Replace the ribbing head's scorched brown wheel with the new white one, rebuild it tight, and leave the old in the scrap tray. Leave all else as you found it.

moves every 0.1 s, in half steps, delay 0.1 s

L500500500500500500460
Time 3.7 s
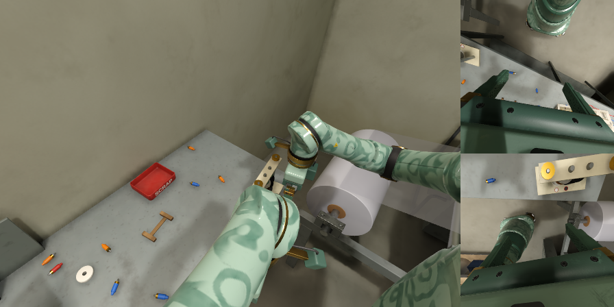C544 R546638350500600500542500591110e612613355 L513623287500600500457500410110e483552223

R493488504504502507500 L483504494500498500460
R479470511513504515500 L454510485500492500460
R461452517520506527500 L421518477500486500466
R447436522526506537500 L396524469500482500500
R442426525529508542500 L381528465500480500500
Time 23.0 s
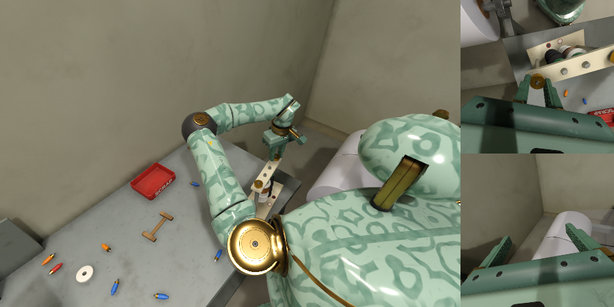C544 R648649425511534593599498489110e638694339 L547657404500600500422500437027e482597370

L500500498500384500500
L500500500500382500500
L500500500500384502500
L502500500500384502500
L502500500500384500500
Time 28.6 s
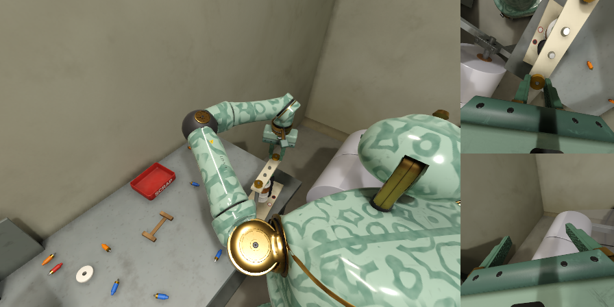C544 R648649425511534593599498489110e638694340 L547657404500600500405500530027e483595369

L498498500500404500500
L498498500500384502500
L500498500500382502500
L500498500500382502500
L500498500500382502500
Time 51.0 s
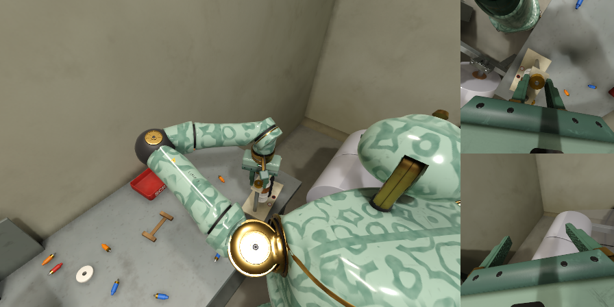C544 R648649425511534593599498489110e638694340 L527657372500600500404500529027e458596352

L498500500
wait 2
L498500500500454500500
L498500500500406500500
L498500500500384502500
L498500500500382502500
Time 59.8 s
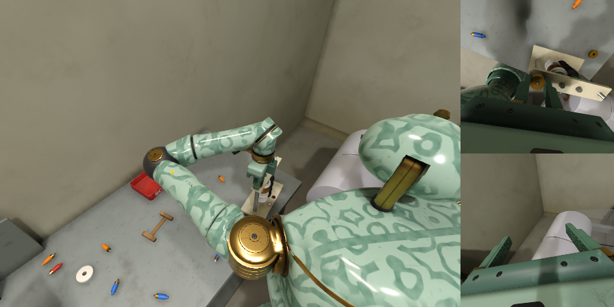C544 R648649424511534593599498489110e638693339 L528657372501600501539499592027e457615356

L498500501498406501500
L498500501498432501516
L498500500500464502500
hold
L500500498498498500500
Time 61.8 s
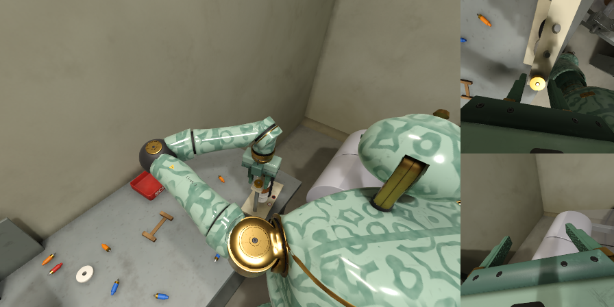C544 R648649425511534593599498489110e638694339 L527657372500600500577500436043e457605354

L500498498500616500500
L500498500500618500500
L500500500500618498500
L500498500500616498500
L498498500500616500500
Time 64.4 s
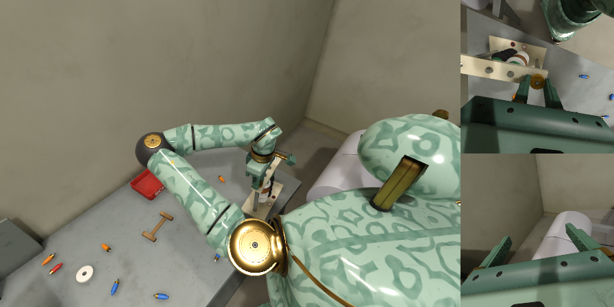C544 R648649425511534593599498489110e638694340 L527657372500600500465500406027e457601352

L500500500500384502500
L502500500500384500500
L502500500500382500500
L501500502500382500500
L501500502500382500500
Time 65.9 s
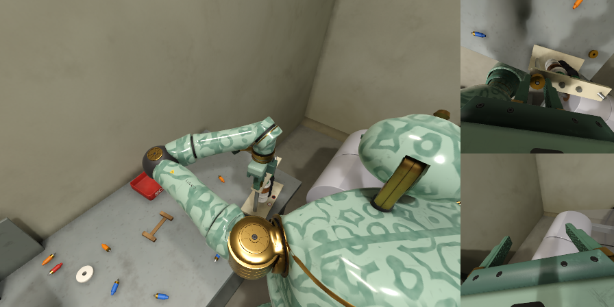C544 R648649424511534593599498489110e638694340 L528657372501600501539499592027e457614355

L496500501500406502500
L496500501500432502516
L496500499500462502500
L498500500
hold
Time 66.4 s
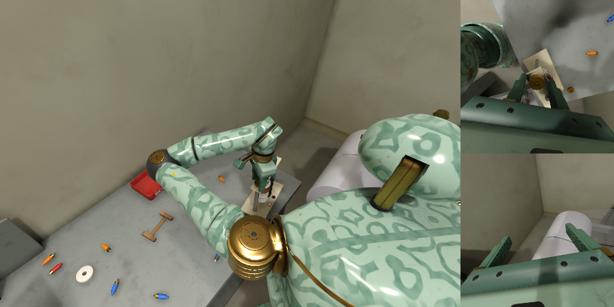C544 R648649425511534593599498489110e638694340 L527657372500600500468500595043e458618357

L502498499500508500500
L500498498500548500500
L500500500500592500500
L500500500500614498500
L500498500500618498500
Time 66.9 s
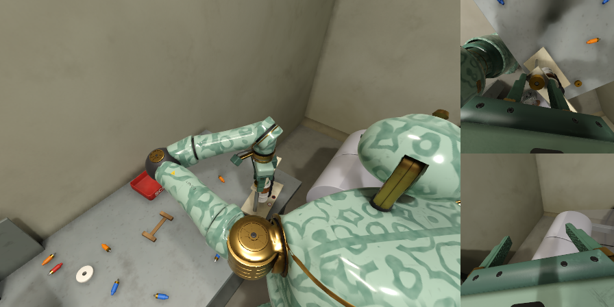C544 R648649425511534593599498489110e638694340 L527657372500600500511500599043e458614356

L500498498500618500500
L500498498500618500500
L500498500500618498500
L498498500500616498500
L498500500500616500500
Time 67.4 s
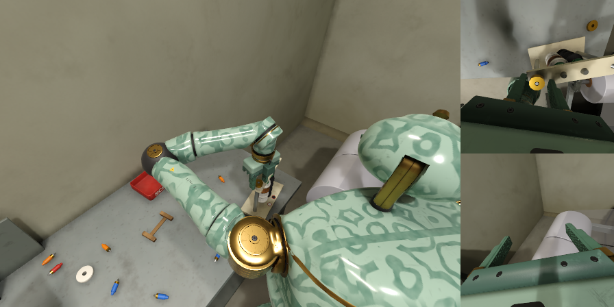C544 R648649425511534593599498489110e638694340 L527657372500600500593500537043e457609354

L500500498500616500500
L502498500500618498500
L500498498500618498500
L500498500500618500500
L500500498500616500500
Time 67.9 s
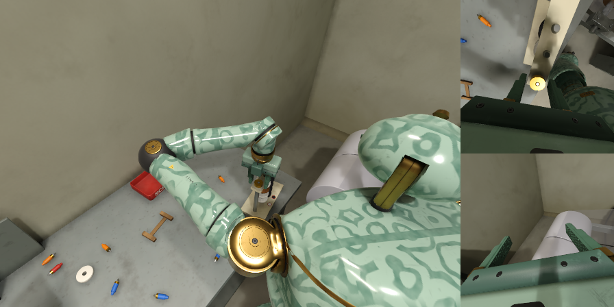C544 R648649425511534593599498489110e638694340 L527657372500600500577500436043e457604353

L500500500500616498500
L498498500500618498500
L500498498500618500500
L500498498500618500500
L500498500500618500500
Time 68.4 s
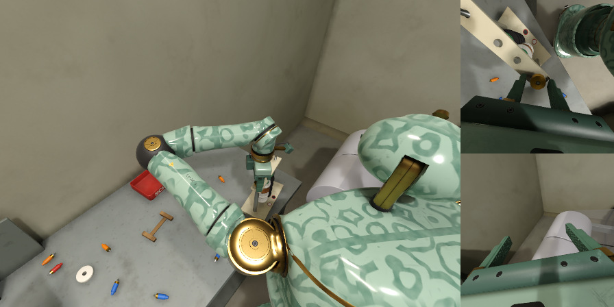C544 R648649425511534593599498489110e638694340 L527657372500600500480500402043e457601352

L500500500500616500500
L500500500500616500500
L500500498498616500500
L500498498498618500500
L500498500500612498500e503484495
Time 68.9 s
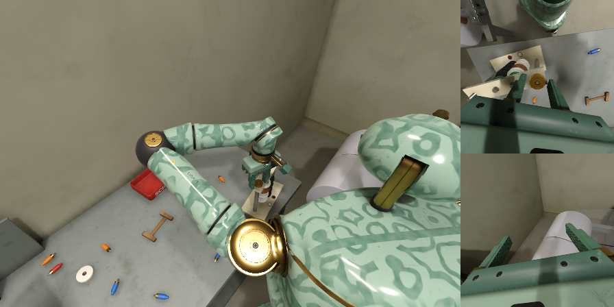C544 R648649425511534593599498489110e638694340 L527657372500600500408499461043e458598352

L500498500500588498500
L500498498500560500460
L500500498500530500460
L498500500500510500472
L498500500
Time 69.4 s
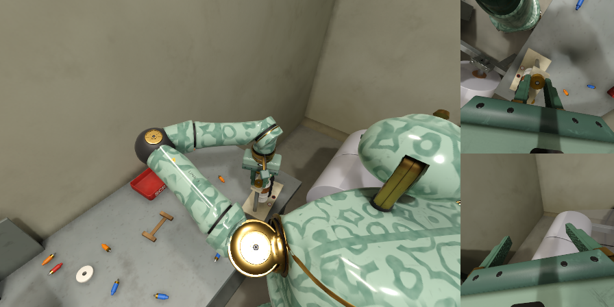C544 R648649425511534593599498489110e638694340 L527657372500600500404500529027e458595351

hold
hold
L498500500500452500500
L498500500500404502500
L498500500500384502500
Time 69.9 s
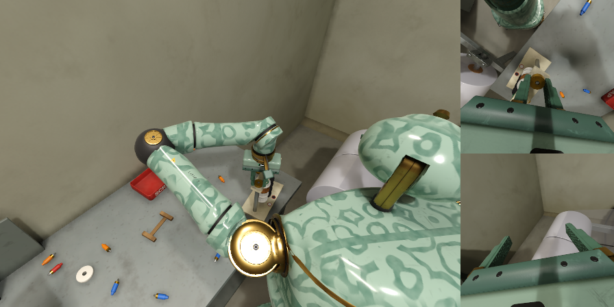C544 R648649425511534593599498489110e638694340 L527657372500600500400500507027e458596351

L498500500500382502500
L500500500500382502500
L500500500500384502500
L500500500500384502500e498504501
L500500500500384502500
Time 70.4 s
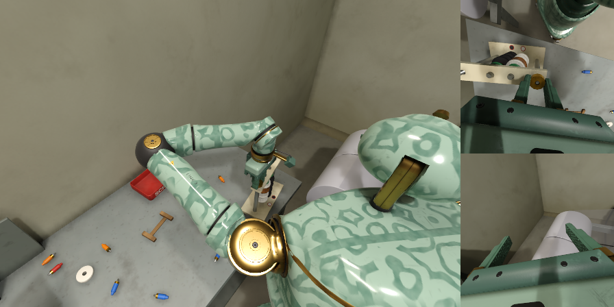C544 R648649425511534593599498489110e638694340 L527656372500600500446500416027e457600352

L500500500500382502500
L500500500500382502500
L500500500500384500500
L500500502500384500500
L500500502500382500500
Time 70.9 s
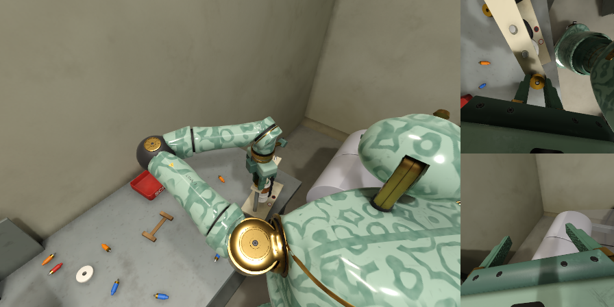C544 R648649425511534593599498489110e638693339 L527656372500600500548500412027e457602353

L501500502500384500500
L500500502500384502500
L500500502500384502500
L500500502500384502500
L500500502500382502500
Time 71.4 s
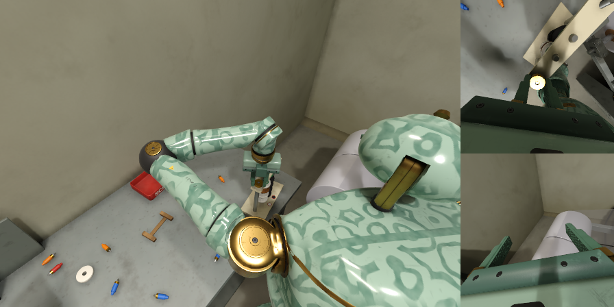C544 R648649424511534593599498489110e638693339 L527656372501600500600499510027e457608354

L500500502500384502500
L498500501500384502500
L498500501500384502500
L498500501500382502500
L498500501499382504500e504512507
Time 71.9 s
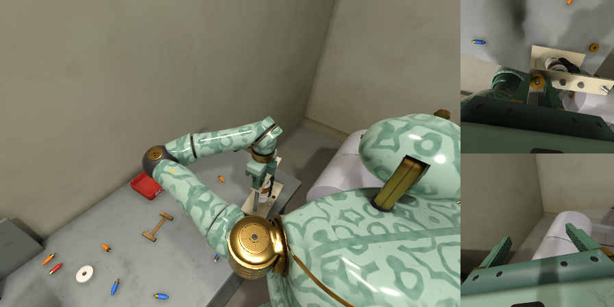C544 R648649424511534593599498489110e638693339 L528656372501600501539499592027e457614355

L498500501499388504500
L498500501500408502500
L498500501500434502516
L498500500500462502500
hold
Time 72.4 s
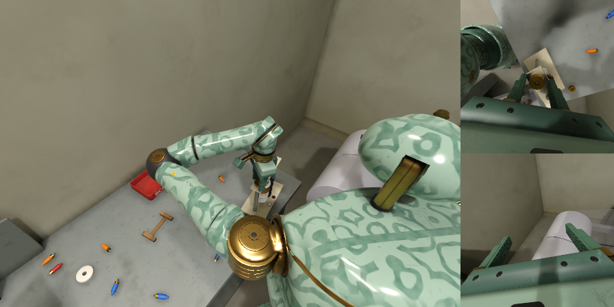C544 R648649425511534593599498489110e638694340 L527656372500600500468499595043e458617357

hold
L500500500500510500500
L500500500500548498500
L500498500500592498500
L499498498500614500500
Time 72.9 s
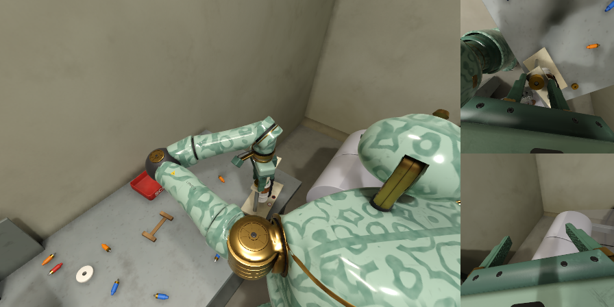C544 R648649425511534593599498489110e638694340 L527656372500600501500499600043e458615356

L500498498500616500500
L500498498500618500500
L500498500500618498500
L500500500500616498500
L500500500500616500500
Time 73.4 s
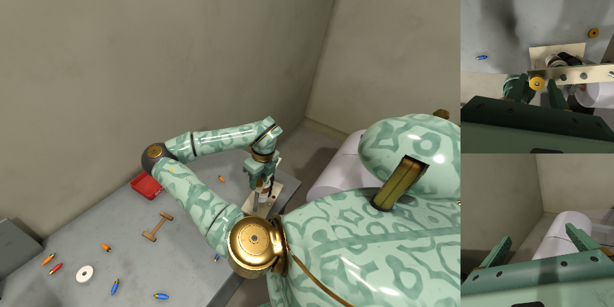C544 R648649425511534593599498489110e638694339 L527656372500600500588499548043e457610355

L500498500500618500500
L500498498500618500500
L500498498500616498500
L500498498500618498500
L500500500500618498500
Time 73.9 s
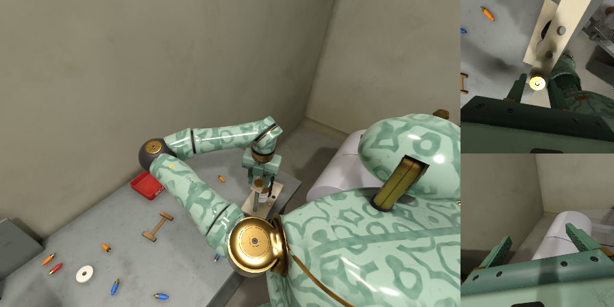C544 R648649425511534593599498489110e638694339 L527656372500600500583500445043e457605353

L500500500500616500500
L500498500500616500500
L500498498500618500500
L500498498500618498500
L498500500500616498500
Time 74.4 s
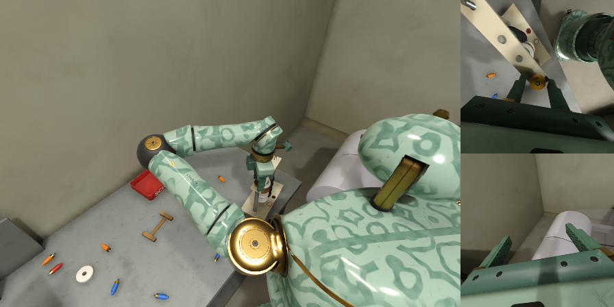C544 R648649425511534593599498489110e638694339 L527656372500600500491500400043e457601353

L498500500500616500500
L500498500500618500500
L502498499500618500500
L500500498500618500500
L500500500500618500500
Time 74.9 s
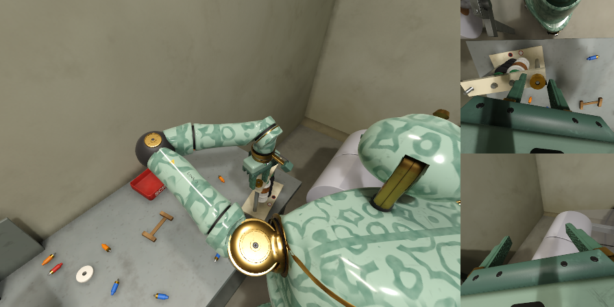C544 R648649425511534593599498489110e638694340 L527656372500600500408500461043e458598352

L500498500500612500500e503480495
L500498498500588500500
L500498498500558500460
L500498500500530500460
L500500500500510500466
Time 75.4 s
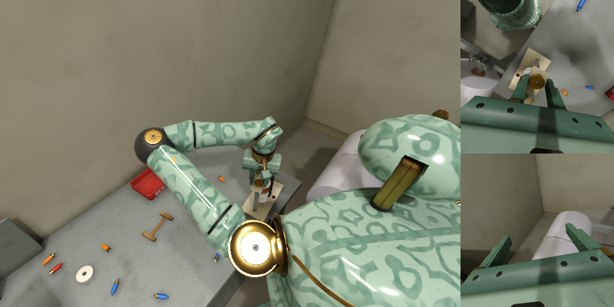C544 R648649425511534593599498489110e638694340 L527656372500600500404500528027e458595351

hold
hold
hold
L498500500500452500500
L498500500500402500500
L498500500500380500500
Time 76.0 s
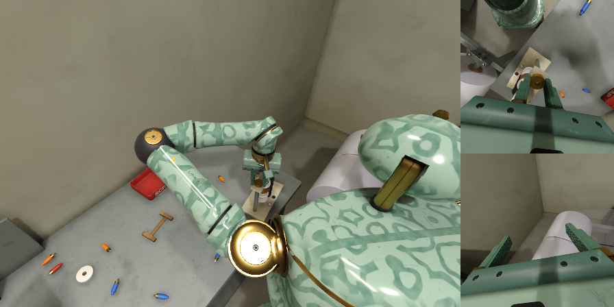C544 R648649425511534593599498489110e638694340 L527656372500600500400500496027e458596351

L498500500500380500500
L500500500500380502500
L500500500500382502500
L500500500500382500500
L500500500500380500500
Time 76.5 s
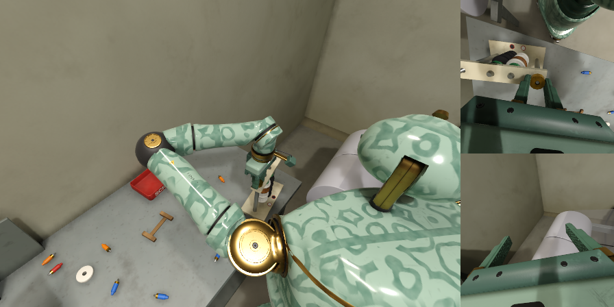C544 R648649425511534593599498489110e638694340 L527656372500600500458500409027e457600352

L500500500500380500500
L500500500500380500500e501508502
L500500500500380502500
L500500502500382502500
L500500502500382500500
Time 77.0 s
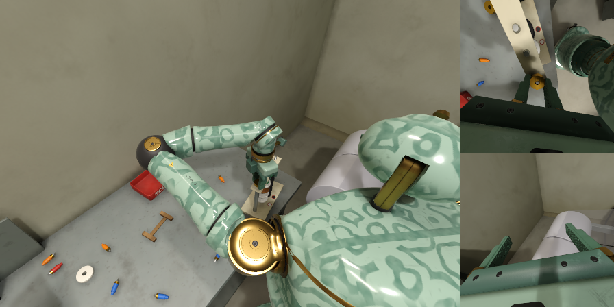C544 R648649424511534593599498489110e638694340 L527656372500600500561500421027e457603353

L500500502500380500500
L500500502500380500500
L500500502500382500500
L500500502500382502500
L500500502500380502500
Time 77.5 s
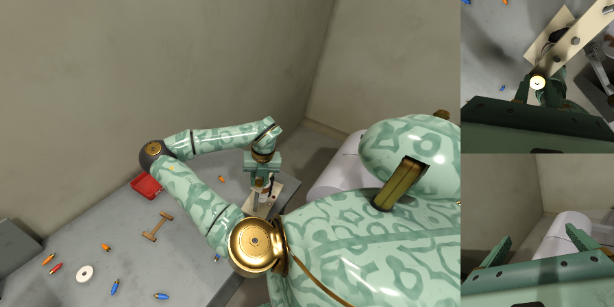C544 R648649424511534593599498489110e638694340 L527656372501600500598499517027e457608354

L500500502501380502500
L498500501501382502500
L498498501500382502500
L498494501500380502500
L498492501500380502500
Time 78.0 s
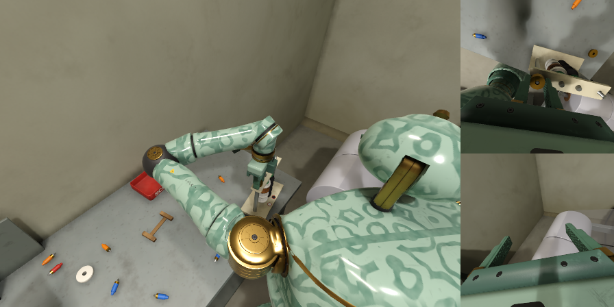C544 R648649425511534593599498489110e638694340 L527655372500600500530500595027e457613356

L498492501500390502500
L498496500500430502500
L498498500
hold
hold
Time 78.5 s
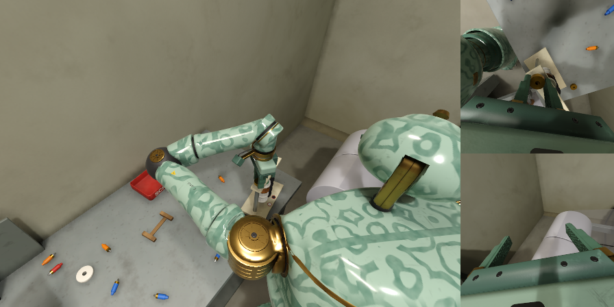C544 R648649425511534593599498489110e638694340 L527655372500600500477500597027e458616357

L498482500
L498466500
L498472500
hold
L500498498500500500500
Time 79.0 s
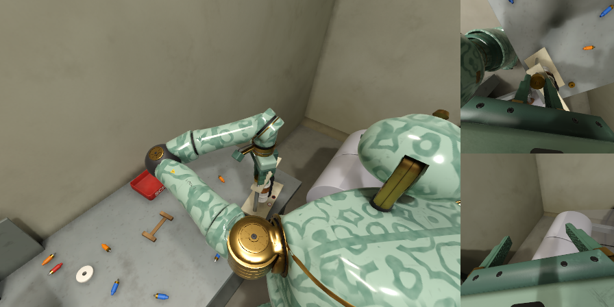C544 R648649425511534593599498489110e638694340 L527650372500600500477500597027e459613357

hold
hold
L493500496500524500500
L485500494500552500500
L477498492500578498500
L474498490500596498500
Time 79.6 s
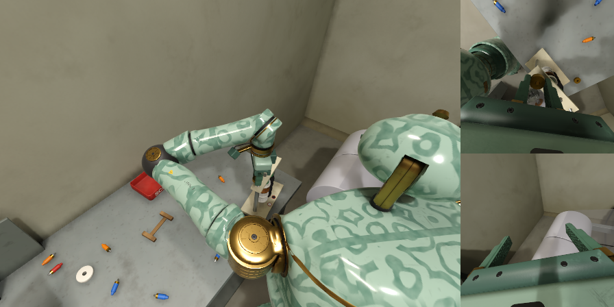C544 R648649425511534593599498489110e638694340 L524650371500600500511500599027e456611354

L470500489500606500500
L468500488500610500500
L468500488500608500500
L470500487500608498500
L470500489500610498500
